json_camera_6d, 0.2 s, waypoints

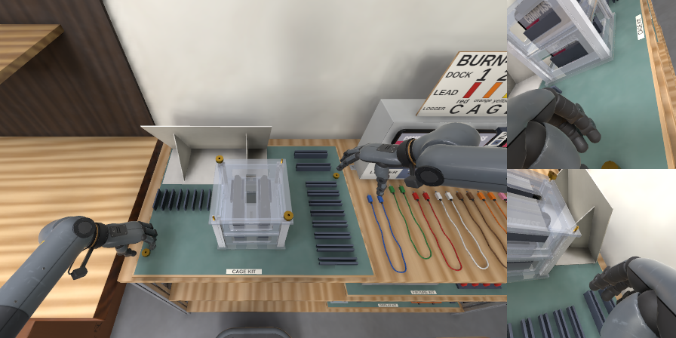R 292 24 634, 0 62 78, -64 -60 48, 96, tips 17 -13 122, 29 106 123, 6 106 125, -18 107 121. L -342 242 714, 0 62 78, -86 39 -32, 37, tips 17 -20 124, 26 -74 125, 6 -73 125, -15 -74 121. Base. Head -1 52. Camera 773, 0 -62 -78
{"right": {"position": [0.292, 0.024, 0.634], "rotation": [-0.764, 0.505, -0.401, -0.645, -0.596, 0.478], "gripper": 0.096, "thumb": [0.017, -0.013, 0.122], "index": [0.029, 0.106, 0.123], "middle": [0.006, 0.106, 0.125], "ring": [-0.018, 0.107, 0.121]}, "left": {"position": [-0.342, 0.242, 0.714], "rotation": [0.503, 0.676, -0.538, -0.864, 0.392, -0.316], "gripper": 0.037, "thumb": [0.017, -0.020, 0.124], "index": [0.026, -0.074, 0.125], "middle": [0.006, -0.073, 0.125], "ring": [-0.015, -0.074, 0.121]}, "base": [0.000, 0.000, 0.000], "head": [-0.011, 0.900]}

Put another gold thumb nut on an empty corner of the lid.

{"right": {"position": [0.292, 0.024, 0.634], "rotation": [-0.765, 0.505, -0.401, -0.645, -0.596, 0.478], "gripper": 0.096, "thumb": [0.017, -0.013, 0.122], "index": [0.029, 0.106, 0.123], "middle": [0.006, 0.106, 0.125], "ring": [-0.018, 0.107, 0.121]}, "left": {"position": [-0.342, 0.246, 0.718], "rotation": [0.503, 0.676, -0.538, -0.864, 0.392, -0.316], "gripper": 0.037, "thumb": [0.017, -0.020, 0.124], "index": [0.026, -0.074, 0.125], "middle": [0.006, -0.074, 0.125], "ring": [-0.015, -0.073, 0.121]}, "base": [0.000, 0.000, 0.000], "head": [-0.011, 0.900]}
